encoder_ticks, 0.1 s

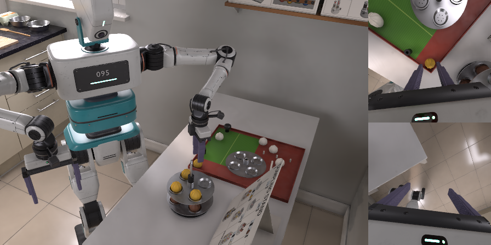R joints 113 55 -116 116 -81 78 -124, 409 -251 938, 0 0 -100, 1 -100 0, 128. L joints 84 76 -102 127 -103 76 136, 337 317 842, 0 0 -100, 99 -12 0, 45. Torso joints 365. Base. Camera 1292 -236 1758, -74 37 -56, 44 90 2
3330,2677,727,3363,1123,2938,637,128,3002,2908,884,3491,880,2917,3595,45,365,0,0,2048

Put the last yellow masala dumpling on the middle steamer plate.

3330,2677,727,3362,1123,2938,637,128,3000,2908,882,3489,877,2914,3600,45,365,0,0,2048
